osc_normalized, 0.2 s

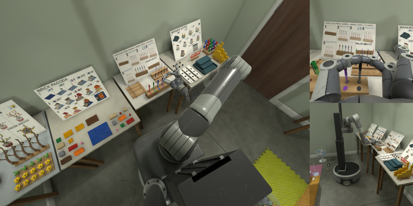R 616 -273 947, 99 17 -1, 17 -99 0, 0, tips 0 -12 157, 30 100 174, 0 5 159, -30 100 173. Base. Head -25 60. Camera 1 128 1702, 45 -21 -87, -42 -91 0

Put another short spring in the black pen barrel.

[0.000, -0.001, -0.024, 0.000, 0.000, 0.000, 1.00, 0.000, 0.000, 0.000, 0.000, 0.000, 0.000, 0.000, 0.000, 0.000, 0.000, 0.000, 0.000, 0.000, 0.000, 0.000, 0.000, 0.000]
